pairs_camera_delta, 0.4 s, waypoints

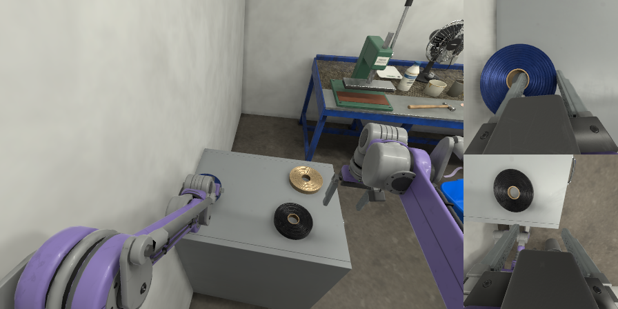R 318 141 645, 0 71 70, 98 13 -13, 80. L -69 134 873, 10 18 98, 98 13 -13, 55. Camera 774, 0 -71 -70

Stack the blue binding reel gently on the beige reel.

R: position x=+1 y=+0 z=+0 | L: position x=+148 y=-31 z=-1 rotation rx=+0.3 ry=+12.9 rz=+12.9 grip=-10
